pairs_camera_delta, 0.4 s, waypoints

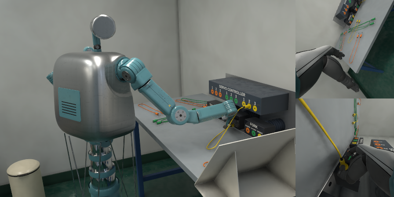R 497 149 1679, 70 56 44, -39 -22 89, 4, tips 20 33 107, 22 58 108, 7 45 63. L -284 -149 2093, 6 87 49, -100 8 -2, 96, tips 15 12 123, 21 -106 124, 4 -106 125. Base. Camera 653, -7 -96 -26

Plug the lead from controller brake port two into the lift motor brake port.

R: position x=-11 y=+4 z=-2 rotation rx=+0.1 ry=+1.0 rz=+0.3 grip=+5 thumb thumb_x=+0 thumb_y=-4 thumb_z=+0 index index_x=-3 index_y=+3 index_z=-1 middle middle_x=+0 middle_y=+0 middle_z=+0 | L: position x=+0 y=+0 z=+0 | base forward=+0 left=+0 turn_left=+0.0
